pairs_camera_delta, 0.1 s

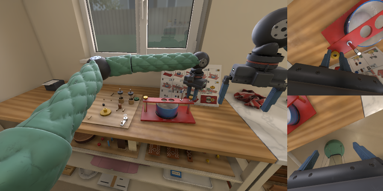R 320 26 370, 0 88 47, 93 17 -33, 110. L 281 9 669, 0 88 48, -60 -38 70, 26. Base. Camera 461, -1 -88 -48

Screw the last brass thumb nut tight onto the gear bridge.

R: position x=+0 y=+0 z=+0 | L: position x=+0 y=+5 z=+3 rotation rx=+0.0 ry=+0.0 rz=+0.1 grip=-3 | base forward=+0 left=+0 turn_left=+0.0
